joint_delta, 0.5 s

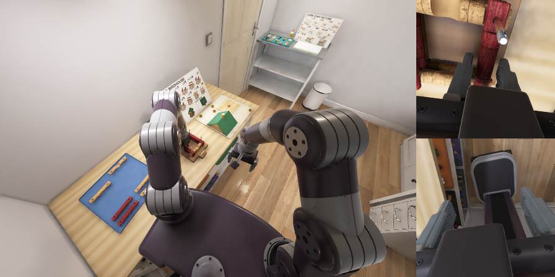R joints -38 24 16 109 0 31 38, 349 34 251, 0 0 -100, 0 -100 0, 94. L joints 32 45 39 77 1 19 -132, 396 395 69, 0 -1 -100, -99 16 0, 36. Torso joints 874. Base. Head 26 55. Camera 7 34 889, 52 25 -82, 44 -90 0

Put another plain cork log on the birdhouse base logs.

R500499500501500500500500 L502445497536500519498495 B500500500
